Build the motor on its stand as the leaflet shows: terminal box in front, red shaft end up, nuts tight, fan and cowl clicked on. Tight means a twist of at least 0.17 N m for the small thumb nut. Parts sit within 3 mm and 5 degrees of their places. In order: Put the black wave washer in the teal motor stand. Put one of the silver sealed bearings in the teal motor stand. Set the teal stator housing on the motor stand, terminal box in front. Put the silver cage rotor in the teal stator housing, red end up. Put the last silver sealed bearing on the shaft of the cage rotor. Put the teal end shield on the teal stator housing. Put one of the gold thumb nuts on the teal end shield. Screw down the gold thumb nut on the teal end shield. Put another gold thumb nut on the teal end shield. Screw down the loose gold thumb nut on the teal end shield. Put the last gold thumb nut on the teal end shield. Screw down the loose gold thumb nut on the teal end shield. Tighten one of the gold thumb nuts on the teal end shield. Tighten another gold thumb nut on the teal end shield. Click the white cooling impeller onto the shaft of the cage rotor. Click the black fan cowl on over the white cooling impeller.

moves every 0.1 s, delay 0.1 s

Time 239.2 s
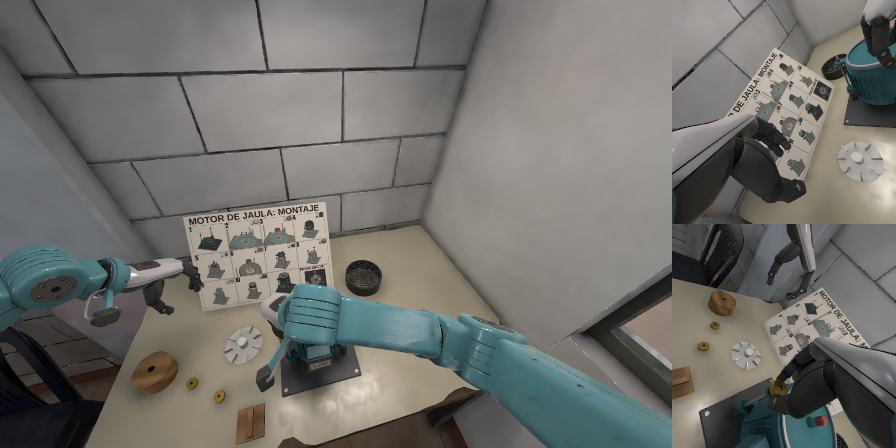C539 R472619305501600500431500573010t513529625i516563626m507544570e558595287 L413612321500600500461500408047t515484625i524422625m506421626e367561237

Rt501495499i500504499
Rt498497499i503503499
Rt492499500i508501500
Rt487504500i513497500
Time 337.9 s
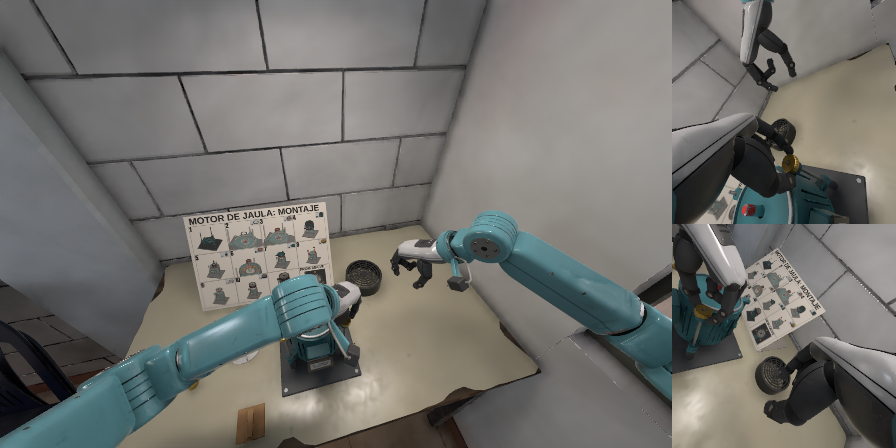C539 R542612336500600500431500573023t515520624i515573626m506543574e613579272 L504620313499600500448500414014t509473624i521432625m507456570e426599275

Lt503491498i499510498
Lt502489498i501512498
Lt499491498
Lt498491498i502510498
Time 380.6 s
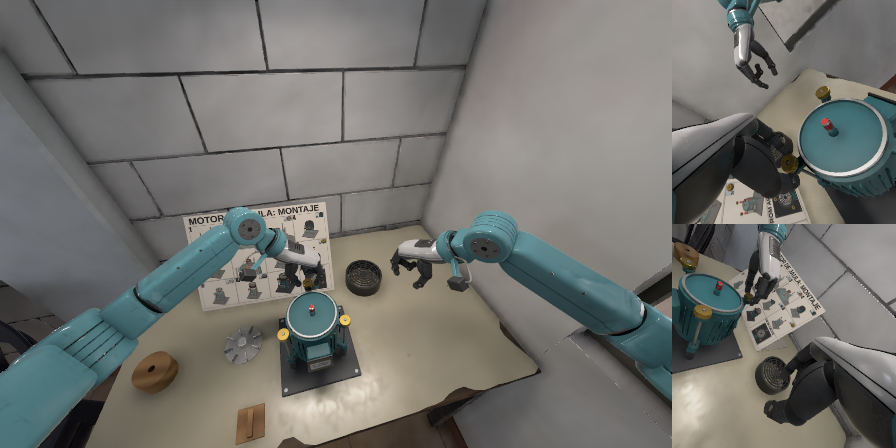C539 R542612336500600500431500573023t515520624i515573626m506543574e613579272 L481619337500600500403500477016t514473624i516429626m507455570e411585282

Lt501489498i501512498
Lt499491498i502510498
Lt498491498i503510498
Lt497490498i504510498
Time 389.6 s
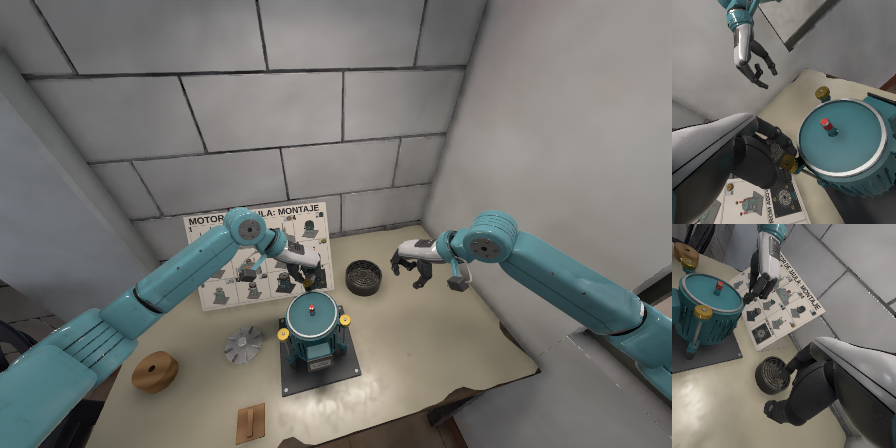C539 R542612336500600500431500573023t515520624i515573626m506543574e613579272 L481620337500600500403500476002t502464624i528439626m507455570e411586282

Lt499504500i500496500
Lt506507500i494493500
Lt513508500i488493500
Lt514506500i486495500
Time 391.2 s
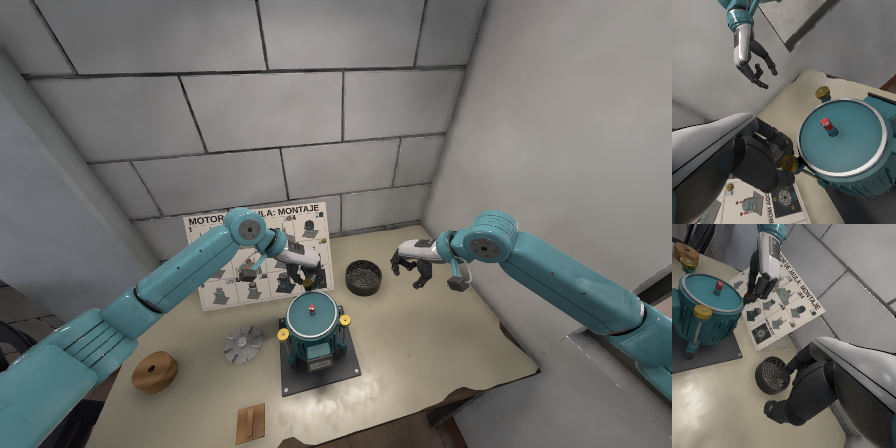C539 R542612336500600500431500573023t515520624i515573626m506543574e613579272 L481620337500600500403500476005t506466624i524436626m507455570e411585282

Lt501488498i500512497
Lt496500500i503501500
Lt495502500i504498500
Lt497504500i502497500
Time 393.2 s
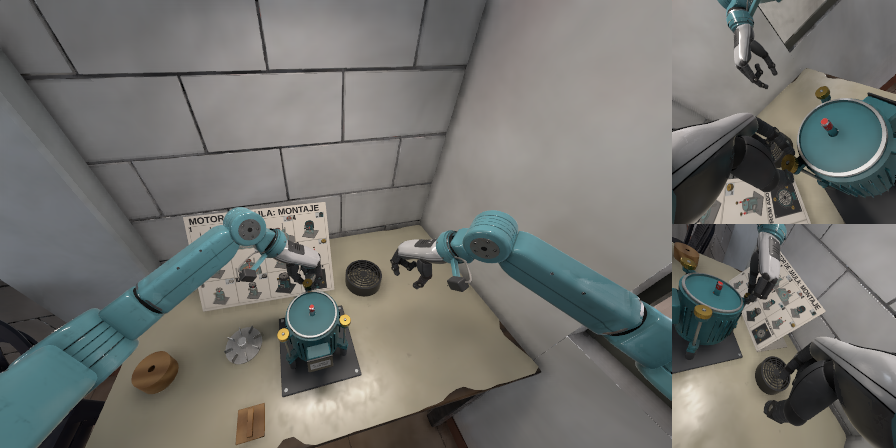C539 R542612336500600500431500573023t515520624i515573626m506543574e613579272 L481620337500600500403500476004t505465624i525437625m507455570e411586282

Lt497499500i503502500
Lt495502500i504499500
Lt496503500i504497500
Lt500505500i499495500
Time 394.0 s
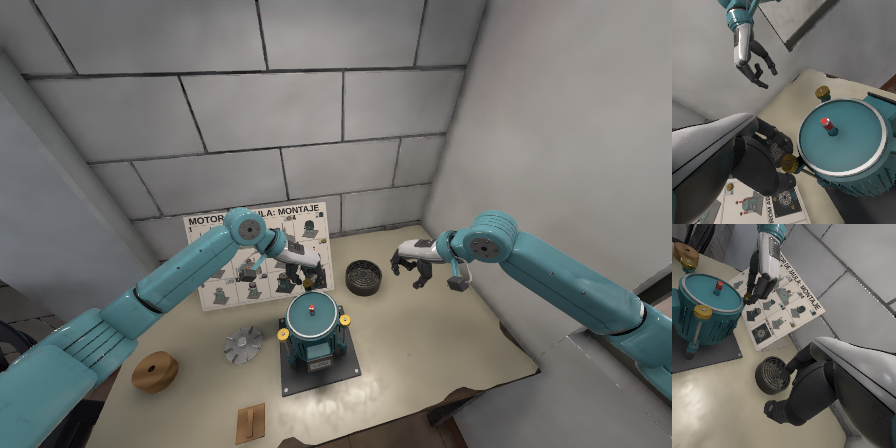C539 R542612336500600500431500573023t515520624i515573626m506543574e613579272 L481620337500600500403500477014t509472624i521430626m507455570e411586282

Lt504493499i497507499
Lt502489498i500512498
Lt499490498i501511498
Lt498491498
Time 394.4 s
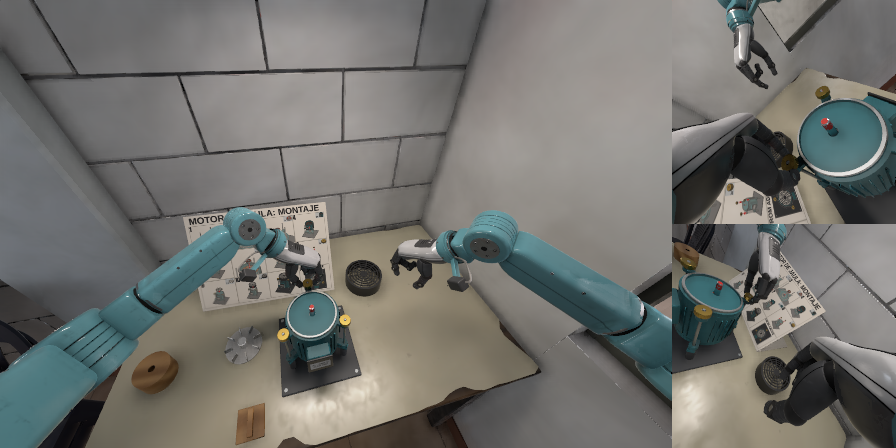C539 R542612336500600500431500573023t515520624i515573626m506543574e613579272 L481620337500600500403500477009t515469623i515434625m507455570e411586282

Lt497491498i503510498
Lt497490498i504510498
Lt496490498i504511498
Lt496489498i504511497
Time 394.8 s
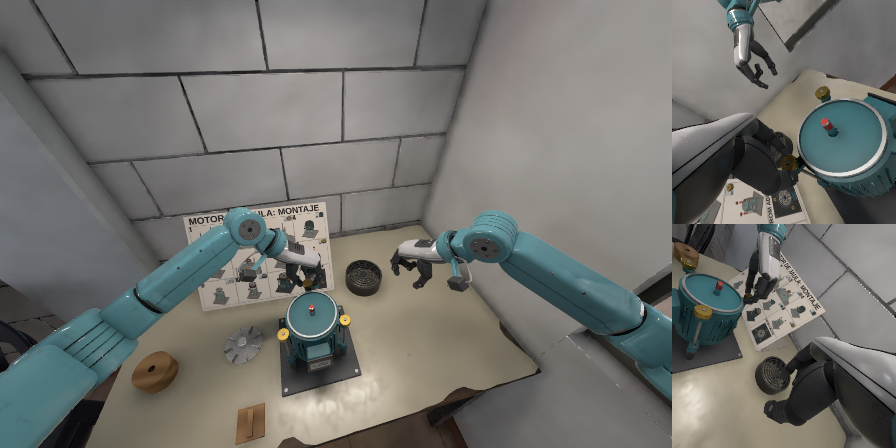C539 R542612336500600500431500573023t515520624i515573626m506543574e613579272 L481620337500600500403500477008t512468624i519434626m507455570e411586282

Lt497488498i504512497
Lt498487498i503512497
Lt499488498i501512497
Lt496498500i503503500
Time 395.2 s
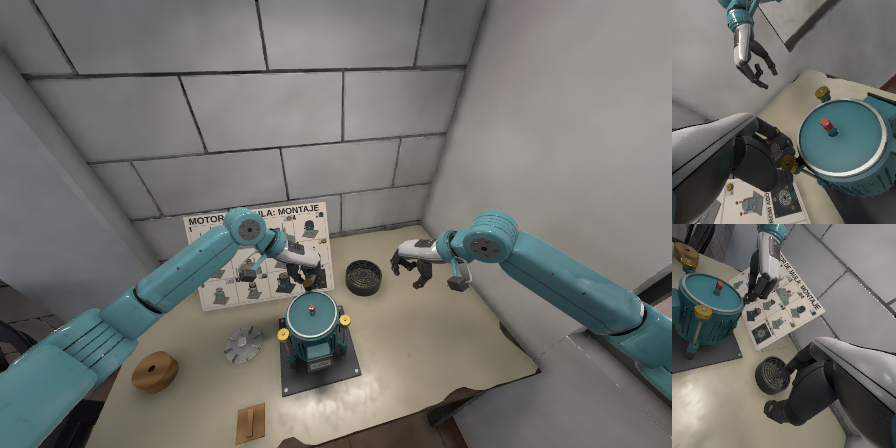C539 R542612336500600500431500573023t515520624i515573626m506543574e613579272 L481620337500600500403500476003t504465624i526438625m507455570e411586282

Lt496501500i504500500
Lt495502500i504498500
Lt498504500i501497500
Lt504506500i495494500
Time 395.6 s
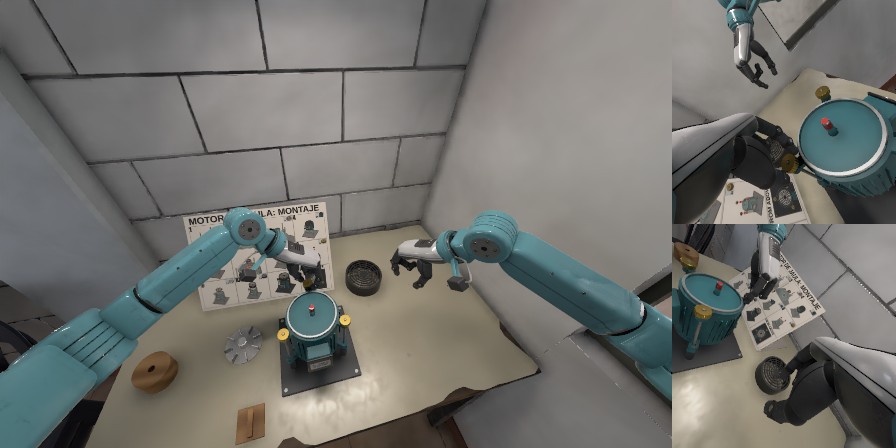C539 R542612336500600500431500573023t515520624i515573626m506543574e613579272 L481620337500600500403500476004t499465624i530438626m507455570e411586282

Lt511508500i489493500
Lt515507500i487494500
Lt512502500i490498500
Lt506496499i495505499
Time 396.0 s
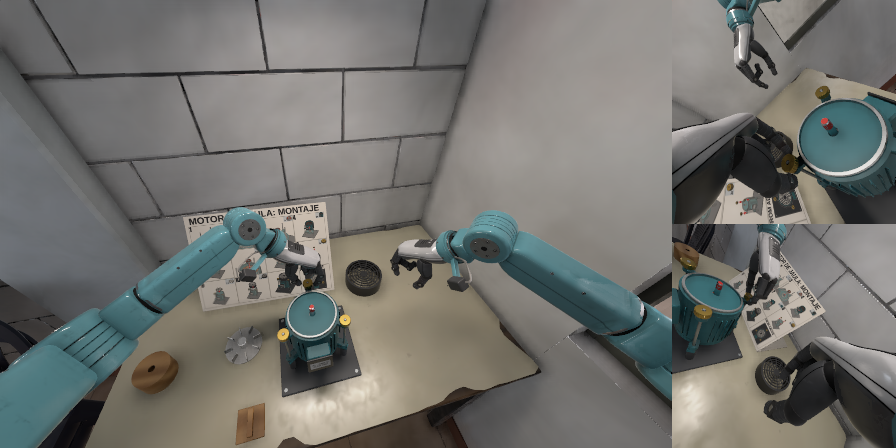C539 R542612336500600500431500573023t515520624i515573626m506543574e613579272 L481620337500600500403500477015t512473624i518430626m507455570e411586282

Lt502490498i499510498
Lt501488498i501512498
Lt499491498
Lt498491498i503510498
Lt497491498
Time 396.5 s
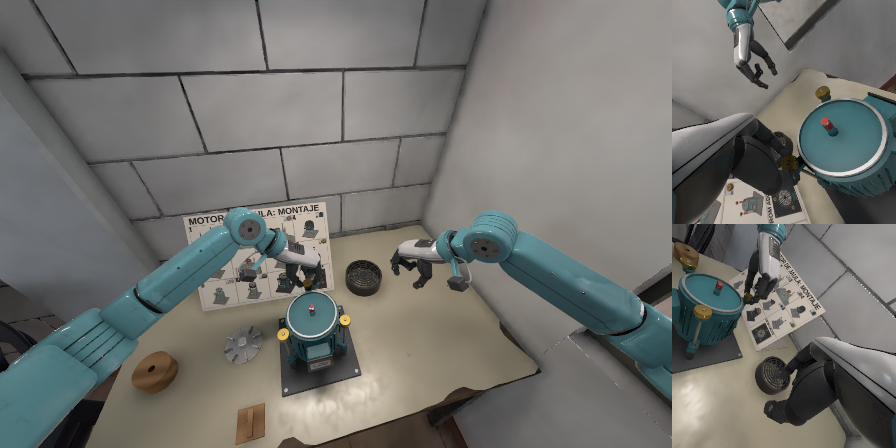C539 R542612336500600500431500573023t515520624i515573626m506543574e613579272 L481620337500600500403500477009t515469624i515434626m507455570e411585282

L500501500t496490498i504511497
Lt496489498i505511497
Lt496488498i505512497
Lt497487498i503512497
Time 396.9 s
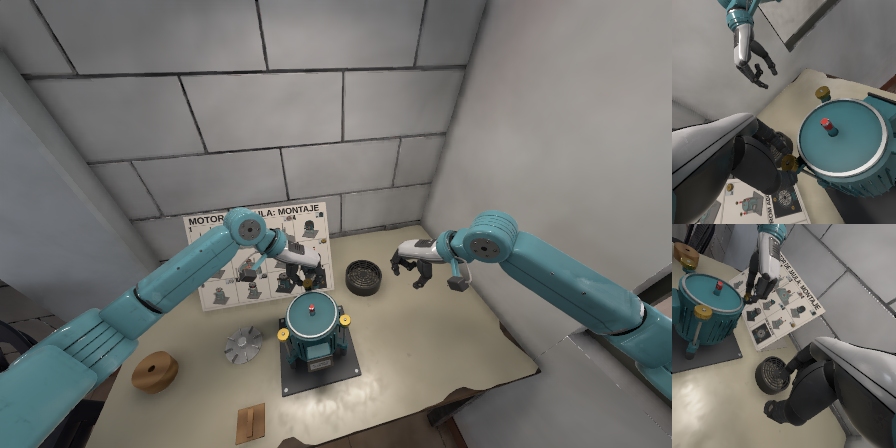C539 R542612336500600500431500573023t515520624i515573626m506543574e613579272 L481620337500600500403500476008t510468624i520435626m507455570e411586282

Lt499488498i502512497
Lt501488498i500512497
Lt496499500i503501500
Lt495503500i504498500
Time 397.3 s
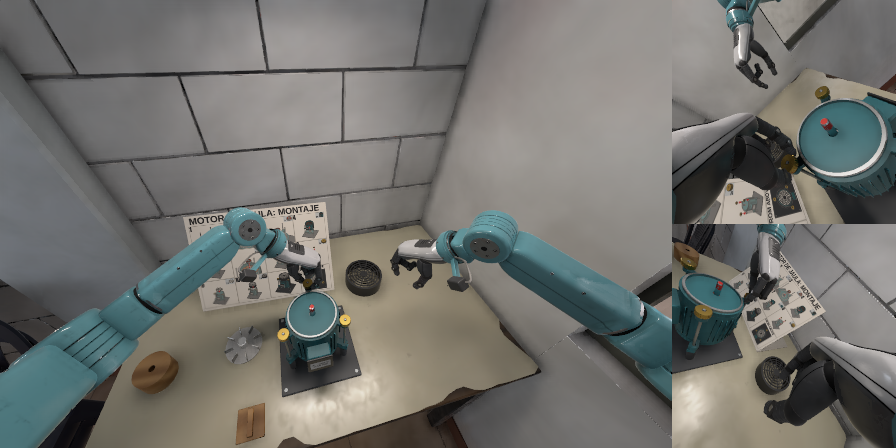C539 R542612336500600500431500573023t515520624i515573626m506543574e613579272 L481620337500600500403500476001t503463624i527439625m507455570e411586282

Lt497504500i503497500
Lt502506500i498495500
Lt509508500i491493500
Lt514507500i487493500
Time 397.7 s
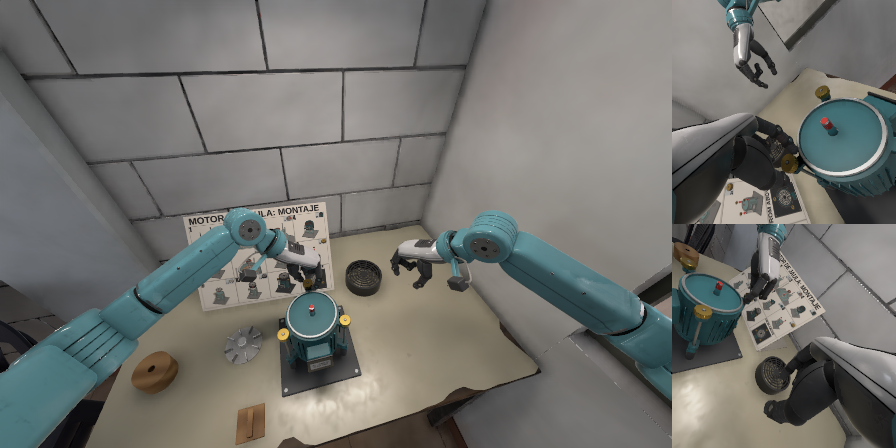C539 R542612336500600500431500573023t515520624i515573626m506543574e613579272 L481620337500600500403500477006t499467624i530436625m507455570e411586282

Lt513504500i488496500
Lt508499500i493502500
Lt504492499i498508499
Lt502488498i501512498
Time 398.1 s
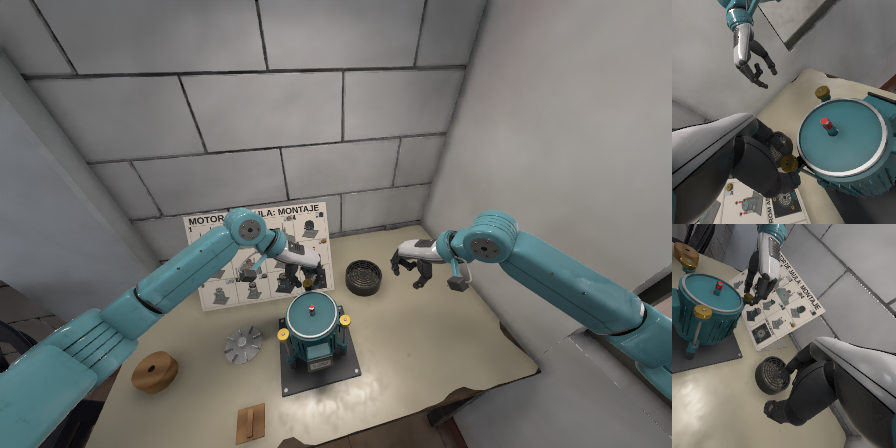C539 R542612336500600500431500573023t515520624i515573626m506543574e613579272 L481620337500600500403500477015t514473624i516430625m507455570e411586282

Lt499490498i502511498
Lt498491498
Lt497491498i502510498
Lt497490497i504511497
Lt496489497i504511497
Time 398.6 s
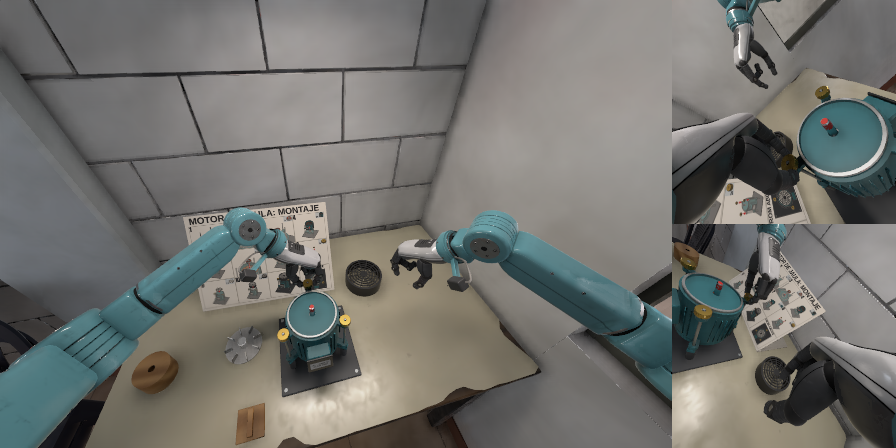C539 R542612336500600500431500573023t515520624i515573626m506543574e613579272 L481620337500600500403500477009t513469624i516434626m507455570e411586282

Lt496488498i505512497
Lt497487498i504512497
Lt498487498i503512497
Lt500488498i500512497
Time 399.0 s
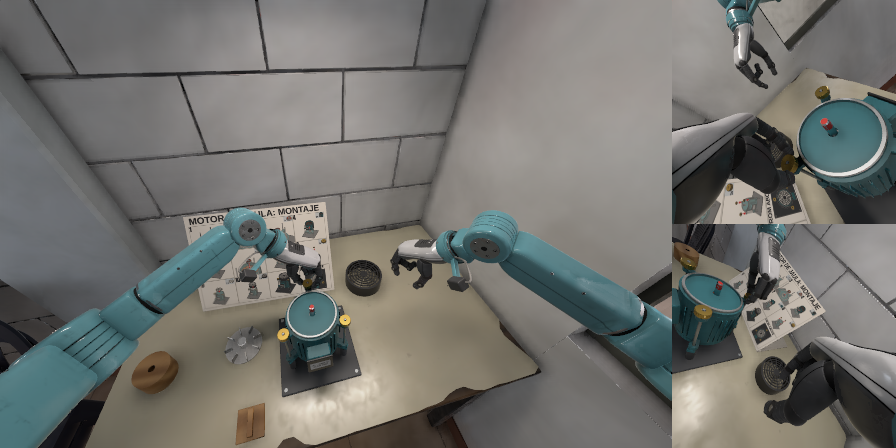C539 R542612336500600500431500573023t515520624i515573626m506543574e613579272 L481620337500600500403500476005t506466624i524437625m507455570e411586282

Lt496498500i502502500
Lt496501500i504499500
Lt495503500i504498500
Lt500505500i501496500
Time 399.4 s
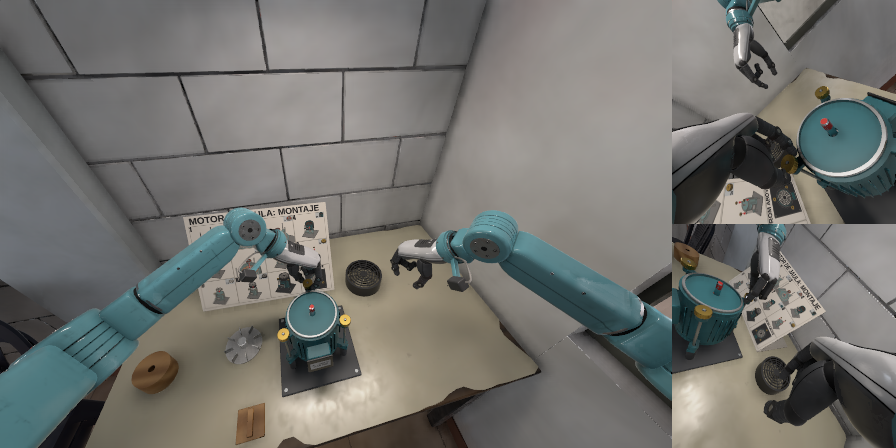C539 R542612336500600500431500573023t515520624i515573626m506543574e613579272 L481620337500600500403500476002t501464624i529439625m507455570e411586282

Lt506507500i494493500
Lt513508500i488493500
Lt514506500i486495500
Lt510501500i490500500
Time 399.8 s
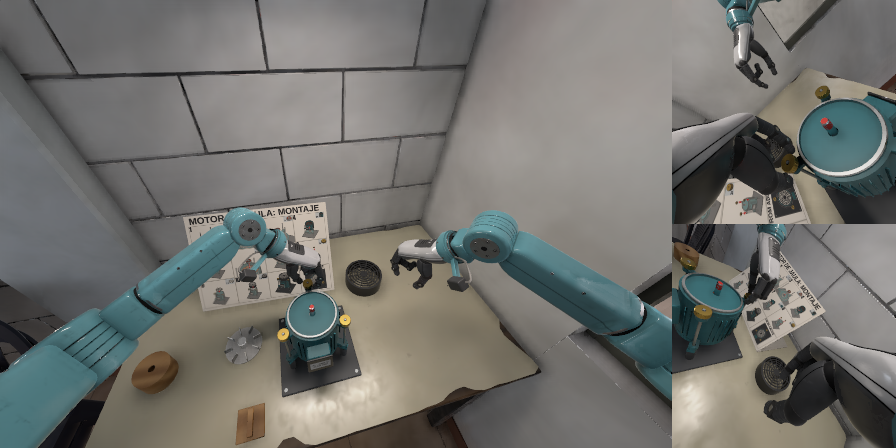C539 R542612336500600500431500573023t515520624i515573626m506543574e613579272 L481620337500600500403500477012t505471624i524432625m507455570e411586282

Lt505494499i496506499
Lt502489498i500511498
Lt501489498i501511498
Lt499491498i502510498
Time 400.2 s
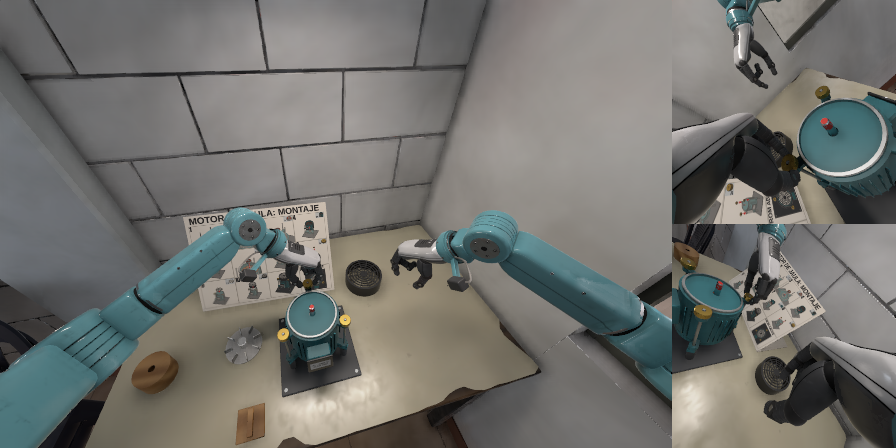C539 R542612336500600500431500573023t515520624i515573626m506543574e613579272 L481620337500600500403500477010t515470624i515433625m507455570e411586282

Lt498491498i503510498
Lt497490498i504510498
Lt496490498i504511498
Lt496489498i504511497
Lt496488498i504512497
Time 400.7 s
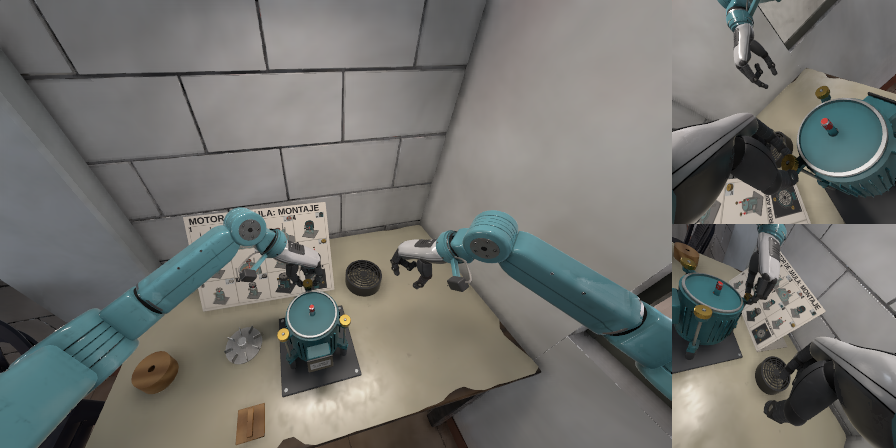C539 R542612336500600500431500573023t515520624i515573626m506543574e613579272 L481620337500600500403500477009t511468624i519434626m507455570e411586282

Lt497487498i503512497
Lt499487498i502512497
Lt501488498i500512497
Lt496500500i503501500
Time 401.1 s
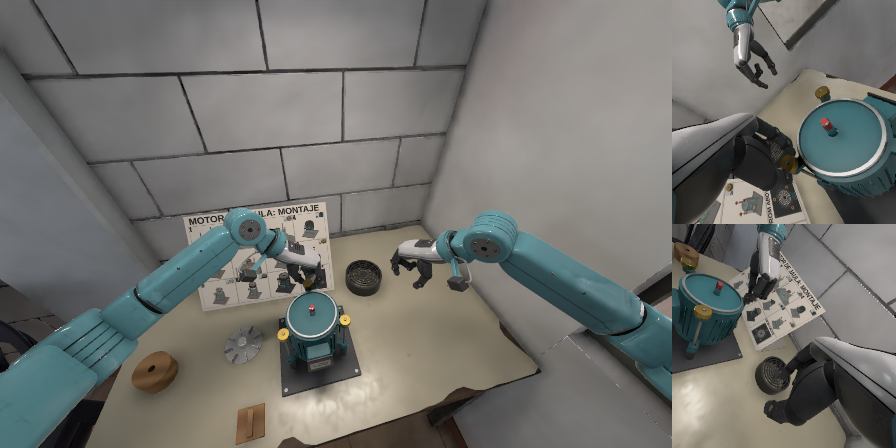C539 R542612336500600500431500573023t515520624i515573626m506543574e613579272 L481620337500600500403500476002t503464624i526438625m507455570e411586282

Lt495503500i504498500
Lt497504500i502496500
Lt503507500i497494500
L500500500t510508500i490492500
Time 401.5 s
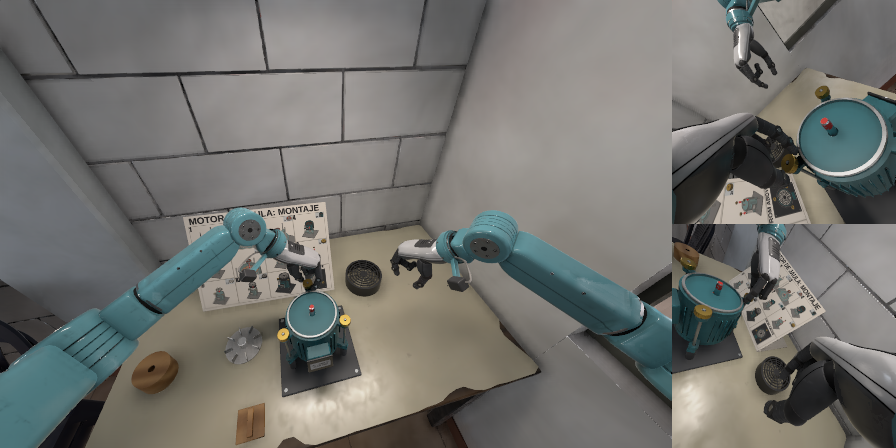C539 R542612336500600500431500573023t515520624i515573626m506543574e613579272 L481620337500600500403500476004t498465624i531438625m507455570e411586282

Lt515507500i487494500
Lt513503500i489498500
Lt507497499i494503499
Lt503491498i498509498
